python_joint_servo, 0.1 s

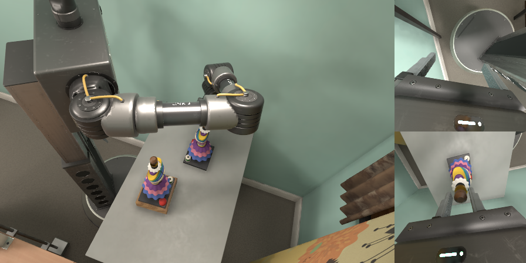R joints 93 18 -112 109 -69 -4 125, 460 -134 1064, 0 0 -100, -81 58 0, 39. L joints -43 4 -15 80 -2 -17 130, 45 164 669, 30 -22 -93, -86 -48 -16, 110. Torso joints 938. Base. Camera 147 -684 1967, 24 48 -84, 95 -31 9
right.servo_j([1.628, 0.317, -1.950, 1.906, -1.211, -0.065, 2.186])
right.gripper.move(0.039)
left.servo_j([-0.750, 0.074, -0.257, 1.392, -0.027, -0.301, 2.278])
left.gripper.move(0.110)
torso.move(0.938)
base.move(0.000, 0.000, 0.000)

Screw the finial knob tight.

right.servo_j([1.656, 0.307, -1.989, 1.910, -1.173, -0.051, 1.644])
left.servo_j([-0.751, 0.074, -0.257, 1.394, -0.027, -0.302, 2.278])
